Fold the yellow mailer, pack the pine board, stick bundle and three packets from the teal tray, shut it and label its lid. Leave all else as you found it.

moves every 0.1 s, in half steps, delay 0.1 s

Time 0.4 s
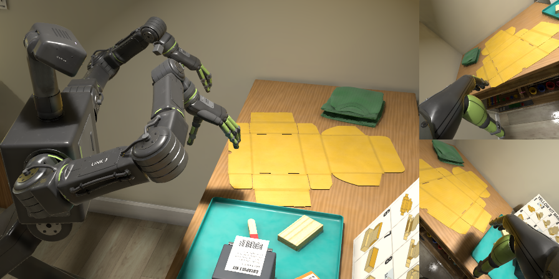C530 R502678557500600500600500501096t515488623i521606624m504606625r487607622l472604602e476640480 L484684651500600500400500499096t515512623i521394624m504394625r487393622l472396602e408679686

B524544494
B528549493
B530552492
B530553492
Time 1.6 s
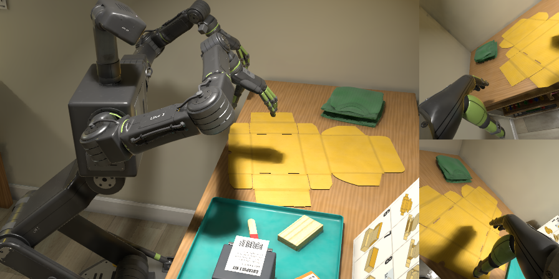C530 R528678597500600500600500496096t515488623i521606624m504606625r487607622l472604602e498640520 L514685692500600500400500504096t515512623i521394624m504394625r487393622l472396602e440678731

hold
hold
hold
hold
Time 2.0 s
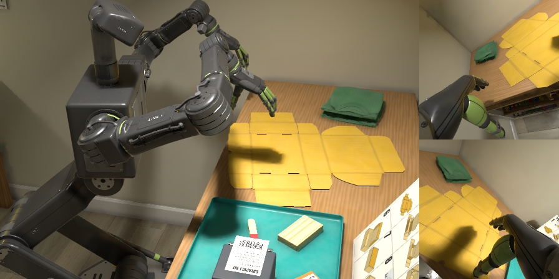C530 R528678597500600500600500496096t515488623i521606624m504606625r487607622l472604602e498640521 L514685692500600499400500504096t515512623i521394624m504394625r487393622l472396602e440679731

hold
hold
hold
R498496499 L498496499
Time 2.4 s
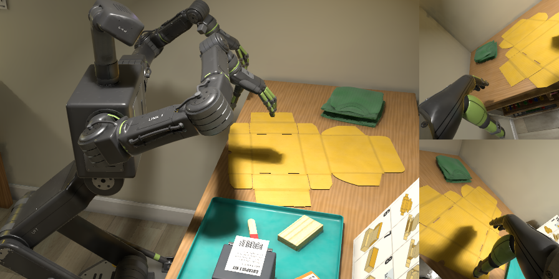C530 R528678597500600500600500496096t515488623i521606624m504606625r487607622l472604602e498640521 L514685692500600500400500504096t515512623i521394624m504394625r487393622l472396602e440679731

R498486499e500486503 L498486499e500490500
R498468499e500470503 L498468499e500472500
R498454499e500458503 L500454497e500458500
R498450496e500456503 L500448497e500454500
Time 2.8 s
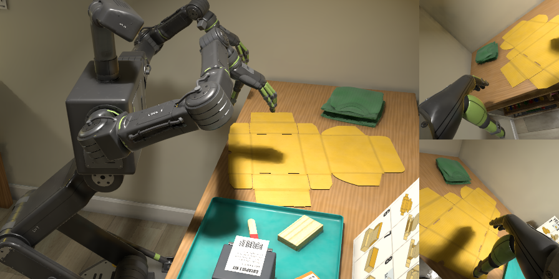C530 R528671597500600500600500496096t515488623i521606624m504606625r487607622l472604602e498635521 L514677692500600500400500504096t515512623i521394624m504394625r487393622l472396602e440673731

R500450497e499454502 L498448499e500454500
R498460499e500458503 L498458499e500462500
R498474499e503466503 L498472499e500476500
R498488499
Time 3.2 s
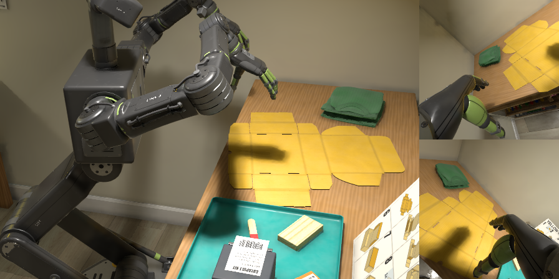C530 R528664597500600500600500496096t515488623i521606624m504606625r487607622l472604602e498626521 L514670692500600500400500504096t515512623i521394624m504394625r487393622l472396602e440664731

hold
hold
hold
hold
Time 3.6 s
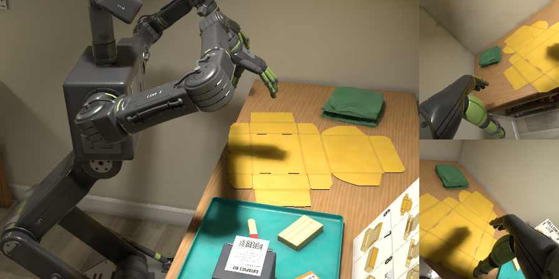C530 R528663597500600500600500496096t515488623i521606624m504606625r487607622l472604602e498625521 L514670692500600500400500504096t515512623i521394624m504394625r487393622l472396602e440664731

hold
Ri499500500m500490500r500497501
Ri497500500m500466493r500476499l501488505
R497498497i495500500m501445471r501442481l505457504
Ri495500500m502451457r502440455l507437481
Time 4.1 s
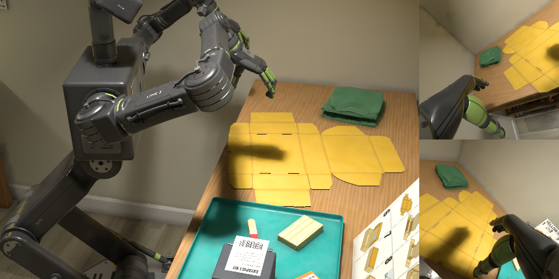C530 R528663597500600500600500496085t515488623i518605624m505570617r487578620l473588608e498625521 L514670692500600500400500504096t515512623i521394624m504394625r487393622l472396602e440664731

Rm502473461r502462451l505450456
Rm501492479r501489467l503477458
Rm501498493r501499488l501498477
Rm500500495l500501491
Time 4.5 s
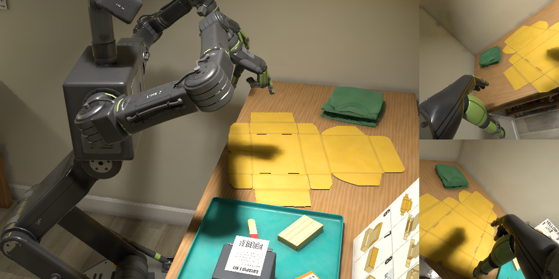C530 R528663597500600500600500496072t515488623i515605624m506544578r490540570l479538563e498625521 L514670692500600500400500504096t515512623i521394624m504394625r487393622l472396602e440664731

Rm500500496r501500498l500501496
Rr500500498l500501497
Rr500500496 Li499500500m500504500
Li498500500m500524497r500516501l500505502
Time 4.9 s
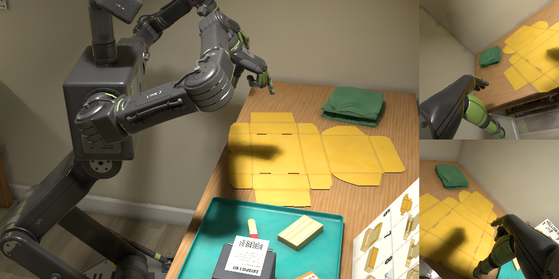C530 R528663597500600500600500496072t515488623i515605624m506544574r490540567l479539560e498625521 L514670692500600500400500504096t515512623i521394624m504396625r487394622l472396602e440664731

Rr500500498 Li496500500m501551480r500543492l502529507
Li495500500m502555456r502562465l506558491
Lm502534456r503548448l507559463
Lm501512473l505533455
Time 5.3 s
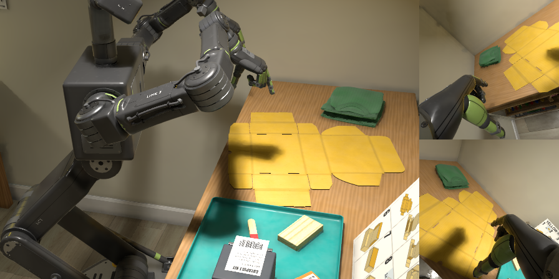C530 R528663597500600500600500496072t515488623i515605624m506544574r490540566l479539560e498625521 L514670692500600500400500504073t515512623i516395624m506454586r489457590l478454594e440664731

Lr501504480l501507466
Lm500501495l500500489
Lr500500495l500500495
Lr500499496
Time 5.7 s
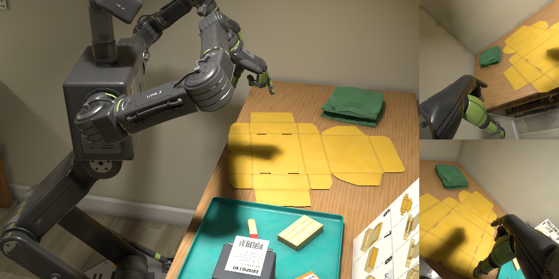C530 R528663597500600500600500496072t515488623i515605624m506544574r490540566l479539560e498625521 L514670692500600500400500504071t515512623i515396624m506456575r490460568l479462561e440664731

Lr500500498
Lr500500499
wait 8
R497500500502500501500
R493506505506502505500
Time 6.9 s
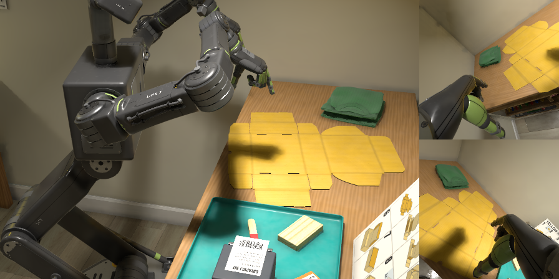C530 R528664597499600500600501496072t515488623i515605624m506544574r490540566l479539560e498625521 L514670692500600500400500504071t515512623i515396624m506456574r490460566l478461560e440664731

R488512511511504509500e502502501
R482518518517504514500e500500500
R475522526523506520500e501504498
R468528531527510526500e503508497
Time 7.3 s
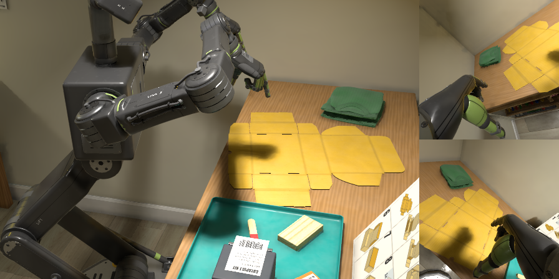C530 R524668602489599513599512493072t515488623i515605624m506544574r490540566l479539560e498626521 L514670692500600500400500504071t515512623i515396624m506456574r490460566l478461560e440664731

R463528537531514532500e503510497
R456528542535520539500e505512497
R452526546540526545500e505514494
R448518551542532552500e505514494
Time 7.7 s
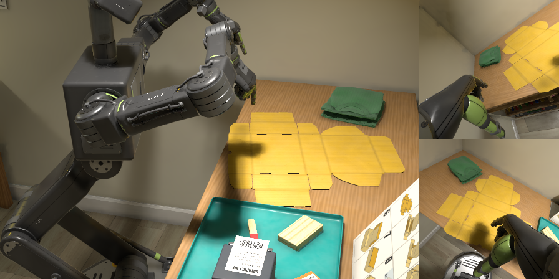C530 R512674615463581546587548485072t515488623i515605624m506544574r490540566l479539560e499629520 L514670692500600500400500504071t515512623i515396624m506456574r490460566l478461560e440664731

R446510554543538561500e504516495
R449502553542544568500e504516493
R454492553541552578500e505520491
R466482552540560585500e505520491
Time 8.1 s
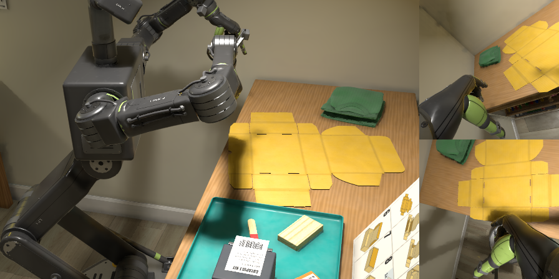C530 R502673627453543577550585483072t515488623i515605624m506544574r490540566l479539560e500632518 L514670692500600500400500504071t515512623i515396624m506456574r490460566l478461560e440664731

R481476550537566592500e505520491 L498498496
R496470544533570600500e504522493
R516468537530572606500e504522493
R534472532527576610500e504522493
